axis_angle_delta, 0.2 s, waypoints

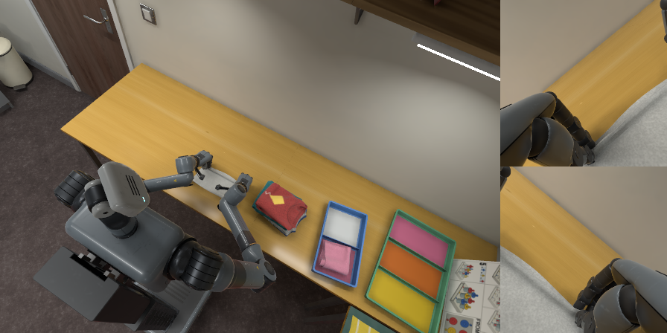R 560 -109 843, 15 3 -99, 99 8 15, 0, tips 17 45 120, 24 58 125, 6 57 124, -13 52 121. L 561 93 843, 14 -3 -99, -99 7 -14, 0, tips 16 -39 124, 24 -51 125, 6 -54 126, -13 -48 121. Base. Camera -33 -331 2115, 48 16 -86, 49 -86 11

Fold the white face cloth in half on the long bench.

right position: -0.2 -0.1 0.7; rotation: 0.05 1.00 0.00 3.2; thumb: 0.5 2.7 -1.5; index: -0.2 -2.2 -1.0; middle: 0.0 -1.1 -0.5; ring: 0.0 0.0 0.0
left position: -0.2 0.2 0.5; rotation: -0.09 1.00 0.01 3.1; gripper: 0.0; thumb: 0.7 -4.0 -2.2; index: -0.2 2.4 -1.1; middle: 0.0 1.4 -0.8; ring: 0.0 0.0 0.0
base: 0.0 0.0 0.0
